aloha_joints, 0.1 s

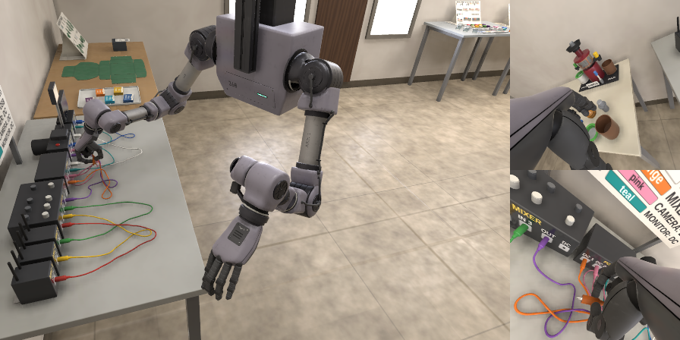R joints -5 37 107 15 -92 52, 387 -492 112, -27 10 -96, 65 -71 -26, 0, tips 15 39 108, 22 59 109, 5 46 62, -12 43 55, -28 40 50. L joints 19 13 118 13 -99 6, 521 321 263, 0 0 -100, -100 0 0, 96, tips 15 12 123, 26 -106 124, 5 -106 125, -16 -106 122, -40 -102 103. Torso joints 585. Base. Camera 906 663 897, -66 -49 -57, -63 77 6
[0.332, 0.230, 2.061, 0.221, -1.735, 0.109, 1.00, 0.015, 0.012, 0.123, 0.026, -0.106, 0.124, 0.005, -0.106, 0.125, -0.016, -0.106, 0.122, -0.040, -0.102, 0.103, -0.082, 0.637, 1.871, 0.265, -1.607, 0.911, 0.00, 0.015, 0.039, 0.108, 0.022, 0.059, 0.109, 0.005, 0.046, 0.062, -0.012, 0.043, 0.055, -0.028, 0.040, 0.050, 0.585, 0.000, 0.000, 0.000]

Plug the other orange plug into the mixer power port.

[0.332, 0.230, 2.061, 0.221, -1.735, 0.109, 1.00, 0.015, 0.012, 0.123, 0.026, -0.105, 0.124, 0.005, -0.106, 0.125, -0.016, -0.106, 0.122, -0.040, -0.102, 0.103, -0.079, 0.604, 1.867, 0.215, -1.605, 1.050, 0.00, 0.017, 0.046, 0.105, 0.022, 0.052, 0.105, 0.005, 0.046, 0.062, -0.012, 0.043, 0.055, -0.028, 0.040, 0.050, 0.585, 0.000, 0.000, 0.000]
